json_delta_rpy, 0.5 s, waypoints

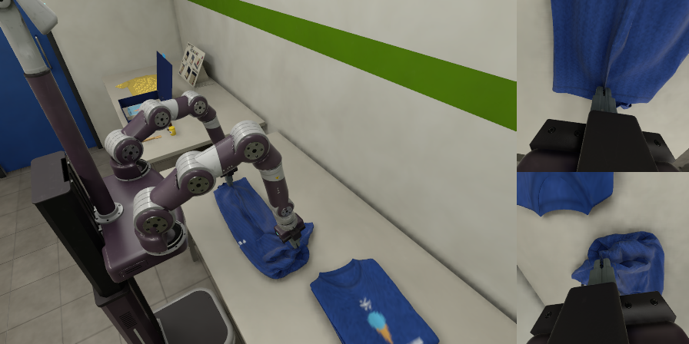R 472 -287 133, 23 -5 -97, -97 0 -23, 4. L 471 262 31, 5 -2 -100, -100 2 -5, 2. Base. Camera 31 -840 1034, 38 68 -63, 85 -52 -5

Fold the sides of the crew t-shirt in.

{"right": {"position": {"x": 2.5, "y": 1.5, "z": 27.8}, "rotation": {"roll": -1.7, "pitch": -6.4, "yaw": 0.0}, "grip": 0.00}, "left": {"position": {"x": 5.4, "y": 4.7, "z": 105.6}, "rotation": {"roll": 0.0, "pitch": -9.1, "yaw": -0.1}, "grip": 0.00}}
